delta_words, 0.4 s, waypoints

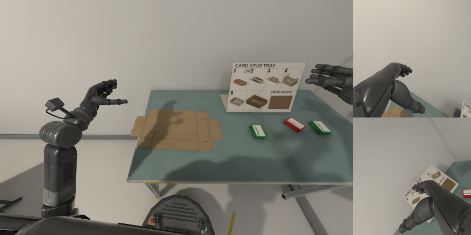R 425 185 339, -67 15 73, 74 1 67, 96, tips 15 -12 123, 21 106 124, 4 106 125, -13 107 122, -28 104 102. L -232 280 388, 79 18 59, 54 24 -80, 96, tips 15 9 124, 21 -102 125, 4 -103 125, -12 -104 122, -28 -102 103. Base. Head 6 46. Camera 571, 0 75 66, 100 1 0

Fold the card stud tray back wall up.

R left 1 tipaway 0 L right 24 down 21 away 10 tipaway 2 cw 12 tipleft 13 close 20t500486502i500509502m500509500r500509500l500507504 B500500500
